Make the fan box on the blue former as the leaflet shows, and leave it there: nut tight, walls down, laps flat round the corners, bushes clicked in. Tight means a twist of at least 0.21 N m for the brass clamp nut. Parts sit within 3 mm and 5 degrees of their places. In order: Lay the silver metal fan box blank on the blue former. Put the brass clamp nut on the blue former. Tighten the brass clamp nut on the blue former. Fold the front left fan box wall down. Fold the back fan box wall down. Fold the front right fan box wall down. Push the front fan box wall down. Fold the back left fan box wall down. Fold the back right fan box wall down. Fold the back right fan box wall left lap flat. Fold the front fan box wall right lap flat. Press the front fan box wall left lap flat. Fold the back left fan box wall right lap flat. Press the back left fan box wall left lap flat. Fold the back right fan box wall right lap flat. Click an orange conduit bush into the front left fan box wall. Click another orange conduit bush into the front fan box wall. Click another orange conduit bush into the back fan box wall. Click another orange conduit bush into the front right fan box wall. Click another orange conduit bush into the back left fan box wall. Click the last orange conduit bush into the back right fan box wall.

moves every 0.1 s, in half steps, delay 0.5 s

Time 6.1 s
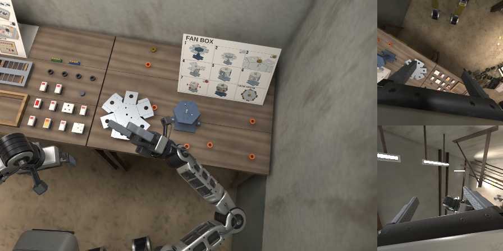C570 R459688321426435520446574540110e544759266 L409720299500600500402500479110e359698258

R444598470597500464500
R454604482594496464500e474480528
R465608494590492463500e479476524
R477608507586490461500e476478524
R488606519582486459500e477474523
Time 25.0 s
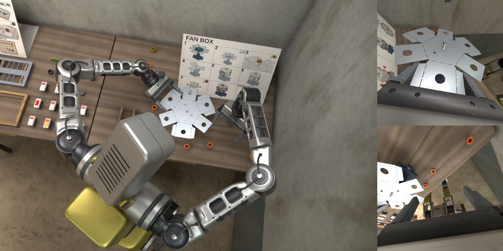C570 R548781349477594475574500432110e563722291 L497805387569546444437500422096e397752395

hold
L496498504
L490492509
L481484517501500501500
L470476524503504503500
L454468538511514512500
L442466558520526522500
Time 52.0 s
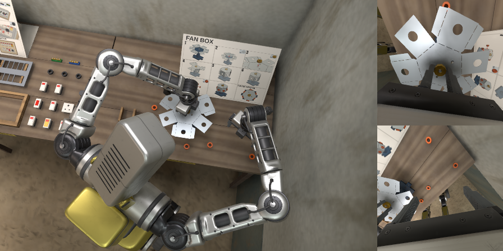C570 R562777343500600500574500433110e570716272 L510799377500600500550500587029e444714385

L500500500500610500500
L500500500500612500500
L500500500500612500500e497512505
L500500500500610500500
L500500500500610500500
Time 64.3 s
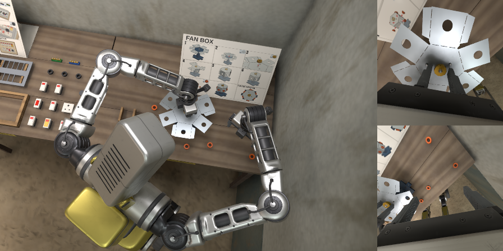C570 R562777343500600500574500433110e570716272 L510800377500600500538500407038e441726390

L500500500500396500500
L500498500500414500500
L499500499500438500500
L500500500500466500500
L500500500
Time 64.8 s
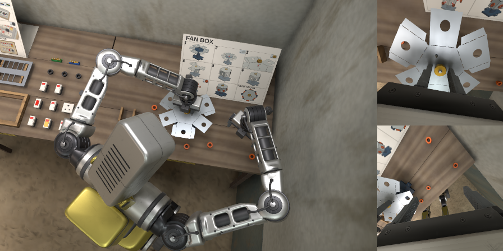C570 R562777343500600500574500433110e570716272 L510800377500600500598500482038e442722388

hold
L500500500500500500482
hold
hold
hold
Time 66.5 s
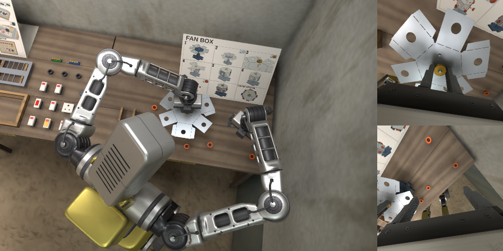C570 R562777343500600500574500433110e570716272 L510800377500600500599500486029e442721388

L499500501500612500500
L499500501500614500500
L499500501501614499500
L499500501501612499500
L499500501500612500500
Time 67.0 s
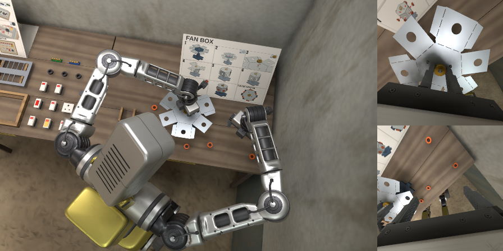C570 R562777343500600500574500433110e570716272 L510800377500600500539500408029e441726390

L499500501500608500500
L499500501501588499500
L500500500501566499500e500500500
L501500499500554500500
L500500497500550500500
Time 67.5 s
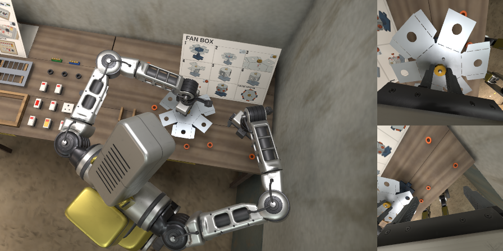C570 R562777343500600500574500433110e570716272 L510800377500600500440500420029e440729391

L500500497500552500500
L499500499500550500500
L500500500501532501500
hold
L500500500500504500500
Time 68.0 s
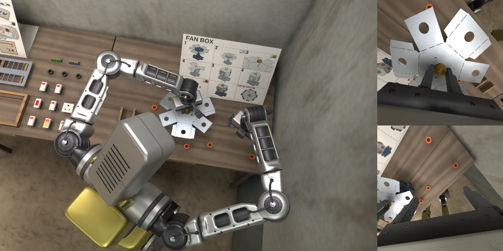C570 R562777343500600500574500433110e570716272 L510800377501600500403500474028e440731391

hold
L500500500500504500500
L500500500500514500500
L499500499500526500500
L500500500500532500500
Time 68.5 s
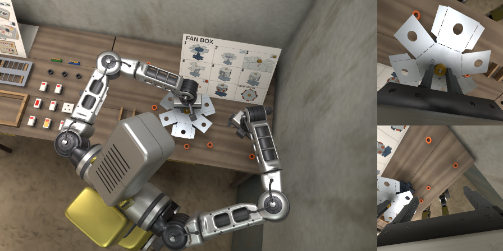C570 R562777343500600500574500433110e570716272 L510800377500600500400500500029e440731391

L500500500500530500500
L500500500500520500500
hold
hold
L500500500500512500500
L500500500500524500500
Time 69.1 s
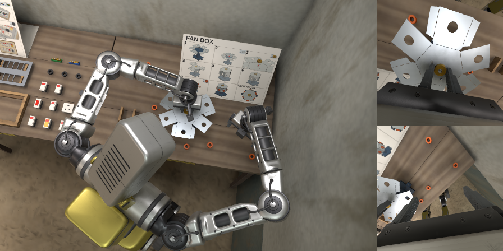C570 R562777343500600500574500433110e570716272 L510800377500600500401500515029e440732391

L499500501500530500500
L500500500500530500500
L499500499500522500500
hold
hold
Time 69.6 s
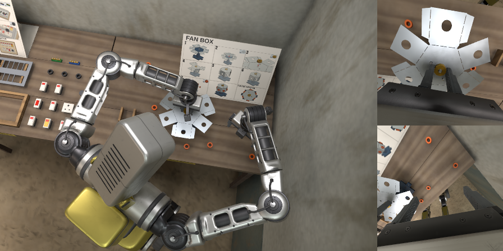C570 R562777343500600500574500433110e570716272 L510800377500600500404500527028e440732392

L500500500499516501500
L500500500499528501500
L500500500500534500500e501494499
L500500500501532499500
L499500499500520500500
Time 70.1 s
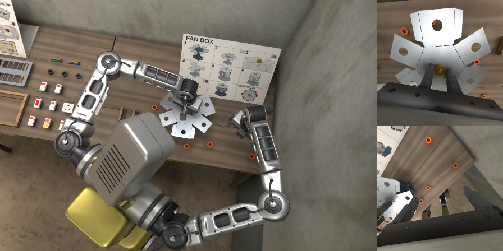C570 R562777343500600500574500433110e570716272 L510800377501600500410501544028e440733392

L499500501500508500500
hold
hold
L500500500500502500515
L500500500500502500509
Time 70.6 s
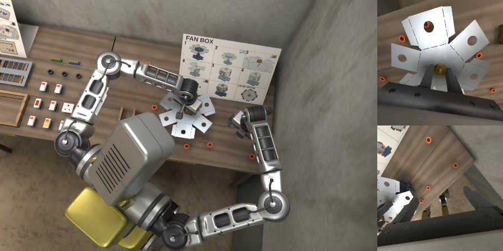C570 R562777343500600500574500433110e570716272 L510800377500600500421500561029e440732392

hold
hold
hold
hold
R504492502 L499490501
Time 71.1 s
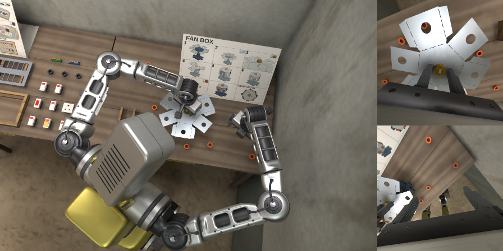C570 R562777343500600500574500433110e570716272 L510800377500600500423500564043e440732392

R510486505 L497480500500502500500
R527482516 L485466495503512497500
R548486530 L469456490504524496490
R566498538 L443460481507540493500
R573512542 L419478473509550489500
R560518535 L411510469508550488500
R540516523 L418540468505542490500
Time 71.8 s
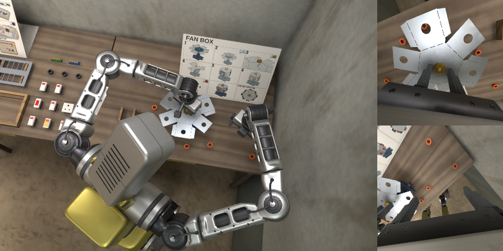C570 R564775344500600500574500433110e569716272 L509797377501600500424500565038e439731392

R519510510 L442560477503530495500
L470566487501516499500
L495564497500506500500
R501500501 L511556503e515522502
L524552508
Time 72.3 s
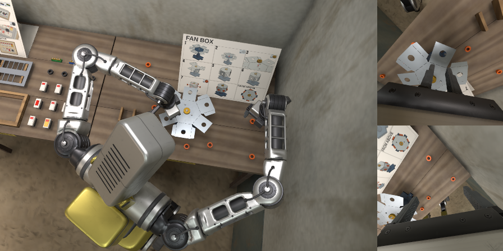C570 R579776354499600500574500432110e567720282 L491793370511599505454500589028e422728395

L533548513
L537536515
L536526513
L537510515
L533504513
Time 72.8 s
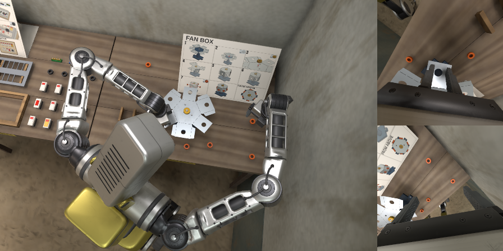C570 R581777354500600500574500433110e567721284 L487807368514599506464500593028e416735397

L526500511
L521498508
L517496507
hold
hold
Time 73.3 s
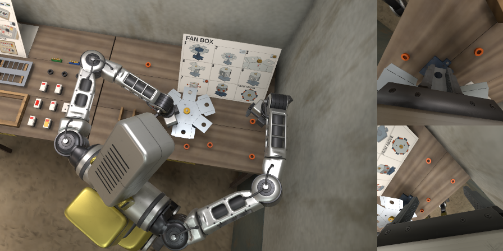C570 R581777354500600500574500433110e567721284 L494814371512599504464500593028e423739396

hold
hold
R504504502
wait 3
L508492503
L501486501
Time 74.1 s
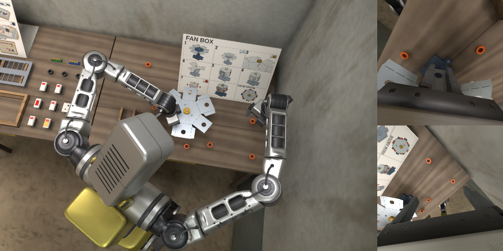C570 R581777354500600500574500433110e567721284 L495814371511599504464500593028e425739396

L490468501
L482450500
L481438517500494500500
L489436542498484504500
L506448575495466510500
L520454616498444513500
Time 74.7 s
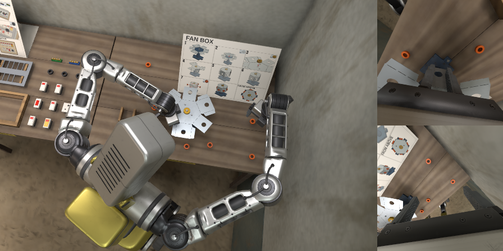C570 R581777355500600500574500432110e567721284 L495812371512599505465500594028e424739396

L546456644501426513500e544480493
L557494600486418518500e582494486
L573502569484414515500e596512481
L578512548484418512500e602526473
L565530531487436506500
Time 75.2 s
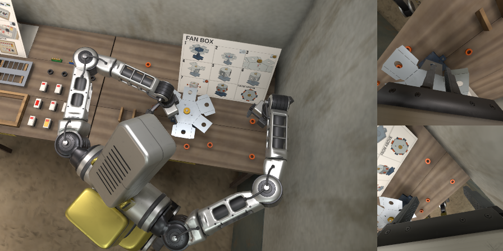C570 R582777354500600500574501432110e567721284 L493799380508600502449502586028e419734396

L546544515491458502500
L526550499496478501500
L511552488500492500500
L501554475
L498554462
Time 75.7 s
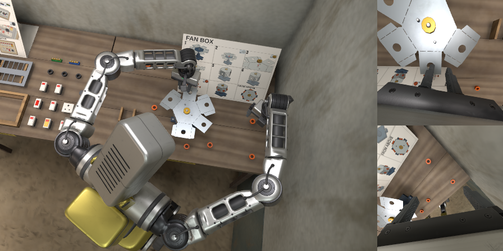C570 R581777355500600500574500433110e567721284 L509797402497599489405500530028e438734392

L495542456
L497530454
L497520457
L495512461
L495506470
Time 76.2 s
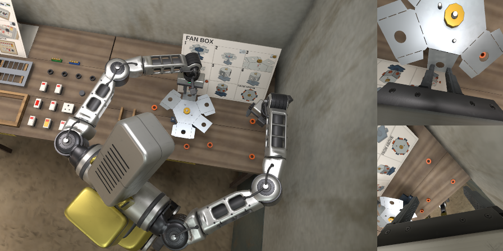C570 R581777355500600500574500433110e567721284 L513808401498599487401500515028e445741390

L497504476
L498502480
hold
hold
hold
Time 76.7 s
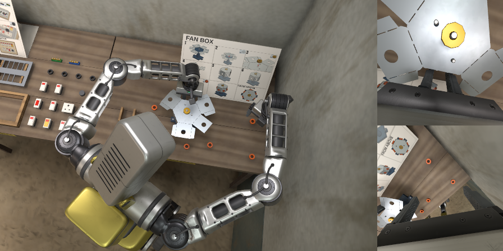C570 R581777355500600500574500433110e567721284 L512813393499599488401500515028e443742391

L502498493
L503492500
L505474512
L510454518
L525438507500494500500
L542434487503484500500
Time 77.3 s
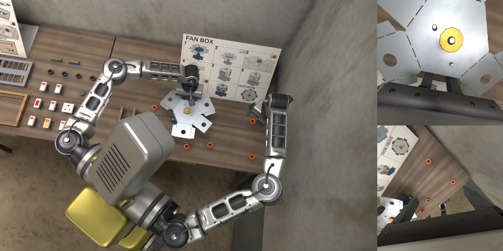C570 R581777355500600500574500433110e567721284 L512813393499599488401500515028e442742391

L563448460508466500500
L586458428516446497500
L585468400520430498500e568458453
L552492400522414504500e559466452
L524504406522412507500e551472452
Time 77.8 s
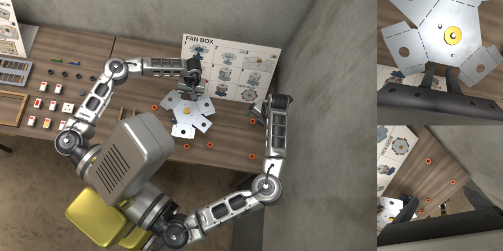C570 R581777355500600500574500433110e567721284 L514804395499599486401501514028e445739390

L504514411519418510500
L494528430514438509500
L490542456507460507500
L487550482503480503500
L486552502
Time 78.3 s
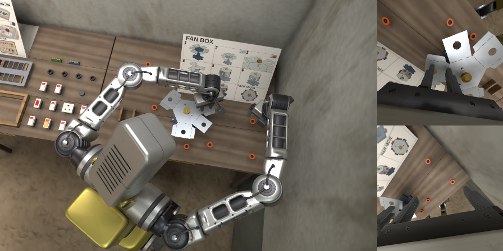C570 R582777354500600500574500432110e567721284 L531796376499600501408499462028e460730380

L475554511
L466552519
L462540523
L463530525
L467518529
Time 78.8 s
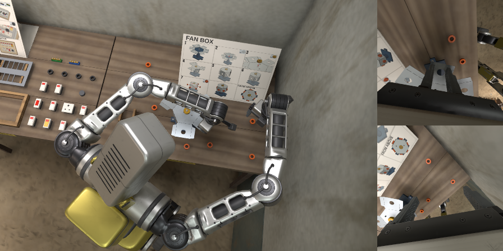C570 R581777355500600500574500433110e567721284 L530803362490599510437501422027e468730372

L473510527
L477504523
L482502519
hold
hold
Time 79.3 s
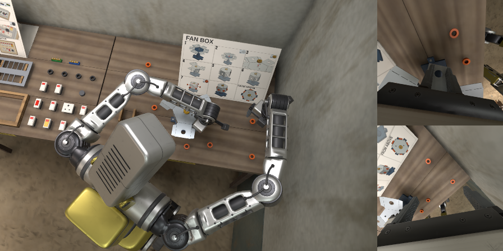C570 R581777354500600500574500432110e567721284 L524812365491599509437501422028e463734377

hold
L492498512
L498494507
L506474500
L510452491503502503500
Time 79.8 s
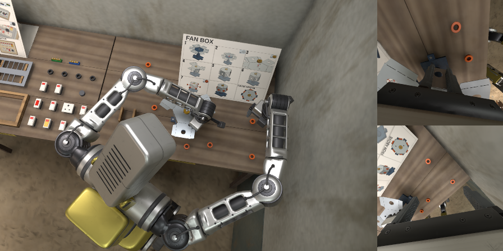C570 R582777354500600500574500432110e567721284 L522813366491599508437500422028e461734380

L501436480501510501500
L484432474499522501500
L462444470500546500500
L448464463500568500500
L447482462500586500500e459470520
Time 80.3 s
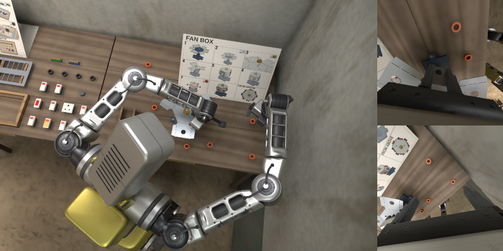C570 R581777355500600500574500433110e567721284 L522810367490599509437500422028e462733379

L451494463499594501500
L456510469500586503500
L466524474500570500500
L477538483500544500500
L489548494500522500500
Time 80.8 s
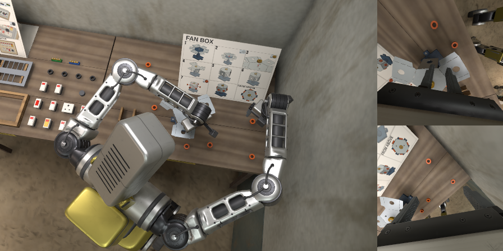C570 R581777355500600500574500433110e567721284 L515796358494599513412501453028e456723381

L498552507499510501500
L500552518
L502550533
L505544541
L505532544
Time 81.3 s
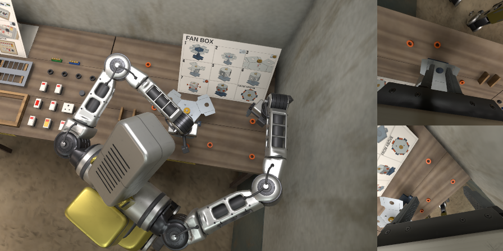C570 R581777355500600500574500433110e567721284 L506801352503599514401501514028e450722385

L506522543
L506512540
L505504536
L505500530504498499500
L504500526
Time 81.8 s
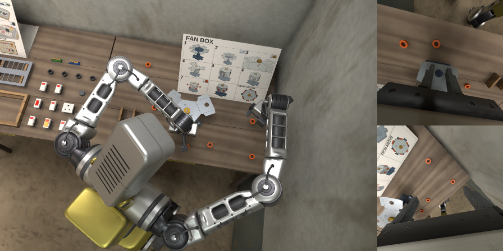C570 R581777354500600500574500433110e567721284 L506811356502599513401500517028e450729386

hold
hold
L503496516
L501490507
L499470499
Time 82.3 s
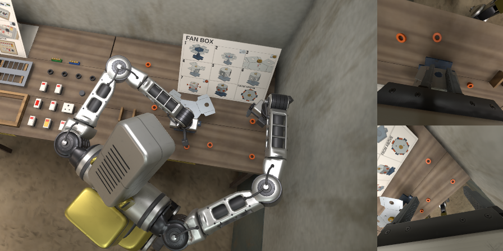C570 R581777354500600500574500432110e567721284 L507813361502599512401500517028e448731388

L492450491504498499500e493462495
L475436496500492500500e473454503
L457434512496484501500
L437450543490464501500
L425468569484444501500
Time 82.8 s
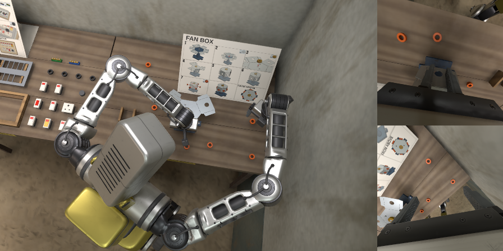C570 R581777355500600500574500433110e567721284 L507812361502599512401500516028e448731388

L433482590479422497500
L452492599476410494500
L476506599478410490500e427520511
L498518588482420489500
L508532563489444491500
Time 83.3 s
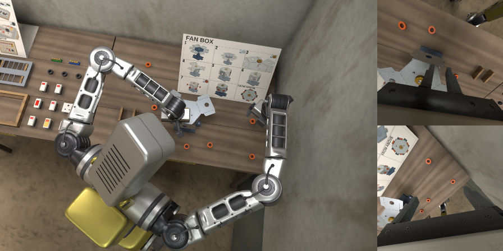C570 R581777355500600500574500433110e567721284 L496797366500600509400501497028e437722390

L511546539495468494500
L513552515499486499500
L517550495500496500500
L524550484
L531548475
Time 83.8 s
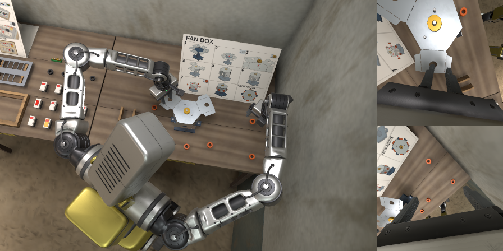C570 R581777355500600500574500433110e567721284 L488798390508599492430500429028e413726395

L534534472
L533522474
L530510473
R501500499 L527504476
L522500480
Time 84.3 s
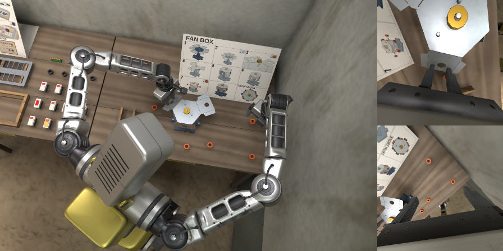C570 R581777355500600500574500433110e567721284 L492809392511599491437500422028e416732396

L518498484
L515496487
hold
hold
L506494492
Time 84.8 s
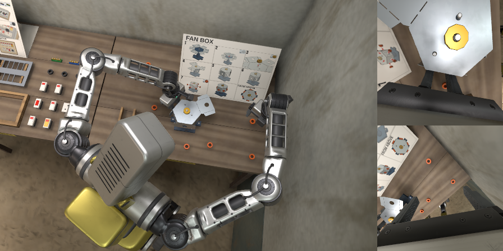C570 R581777355500600500574500433110e567721284 L497814387510599492437500422028e424735396

L500488497
L494470505e482482500
L491450516500500497500e480470499
L507436526500494500500
L532434530503484503500
L569448532505466509500
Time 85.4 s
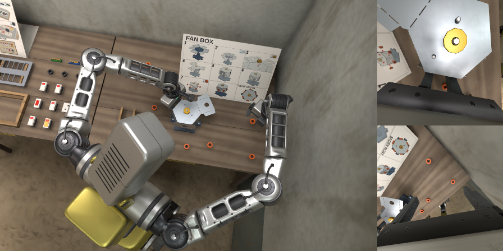C570 R581777355500600500574500433110e567721284 L497813387510599492437500422028e425735396

L596466530506446513500
L603482513506432519500
L596492497506424522500
L585502481505424520500
L571510469502430517500
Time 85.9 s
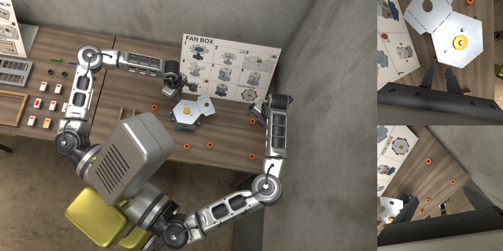C570 R581777355500600500574500432110e567721284 L501799393510599494444500417028e424728395

L559518464501438516500
L542532466499454511500
L524544473500470508500
L505550485500486503500
L489552488500496500500
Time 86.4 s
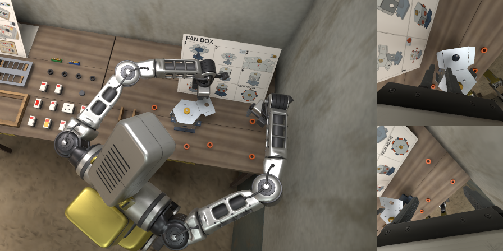C570 R581777355500600500574500433110e567721284 L526796393494600499505499400028e456729382

L475554487
L464550484
L461536481
L460526482
L462514488
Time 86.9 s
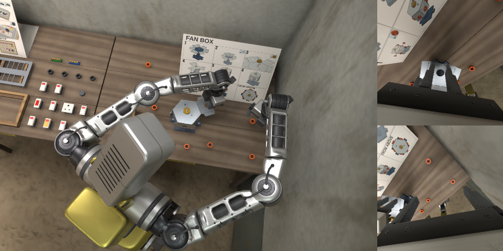C570 R581777354500600500574500433110e567721284 L533804387488599495536500407027e472739368

L467506490
L474502491
L481502493
L481502493
hold
